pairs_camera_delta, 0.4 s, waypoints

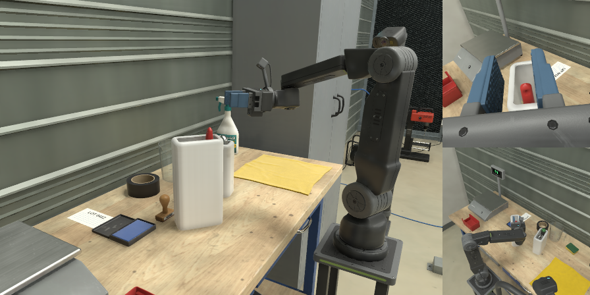R 28 -134 966, -95 4 -32, -32 -28 91, 32. Camera 520, 1 -96 -29

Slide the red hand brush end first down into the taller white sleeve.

position x=+2 y=-3 z=+0 rotation rx=-0.1 ry=-0.1 rz=+0.2
